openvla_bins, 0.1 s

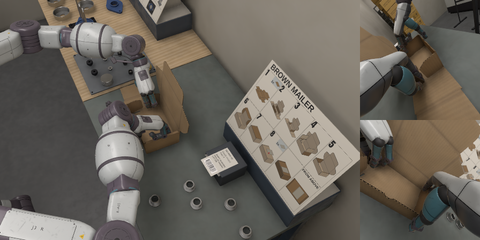R -103 79 1362, 7 65 75, 92 -34 21, 75, tips 22 -6 153, 21 125 153, 9 55 92. L -137 -77 1512, 12 63 77, -37 -69 62, 0, tips 17 -52 151, 29 -68 156, 5 -72 156. Base. Camera 1201, 0 -59 -81

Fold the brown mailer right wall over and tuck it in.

127 123 123 128 129 128 161 128 128 128 128 128 128 128 128 128 128 128 128 128 128 128 0 128 128 128 128 128 128 128 128 128 128 128 128
